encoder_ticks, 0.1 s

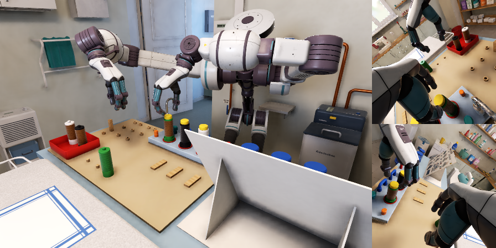R joints -29 116 80 86 123 -74 -40, 769 -381 224, 0 0 -100, 47 88 0, 54, tips 22 21 153, 30 95 154, 6 95 154. L joints 143 15 -88 107 74 -74 66, 656 -220 182, 0 0 -100, -86 51 0, 46, tips 21 -25 154, 30 -91 155, 5 -92 154. Torso joints 280. Base. Camera 1444 192 479, -85 -36 -38, -38 92 -2
1719,3372,2953,3028,3452,1209,1594,54,22,21,153,30,95,154,6,95,154,3679,2216,1042,3261,2890,1202,2802,46,21,-25,154,30,-91,155,5,-92,154,280,0,0,2048

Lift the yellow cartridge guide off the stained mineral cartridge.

1720,3372,2953,3029,3452,1208,1595,54,22,20,153,30,95,154,6,95,154,3675,2212,1036,3266,2881,1205,2813,47,21,-24,154,30,-92,155,6,-92,154,278,0,0,2048
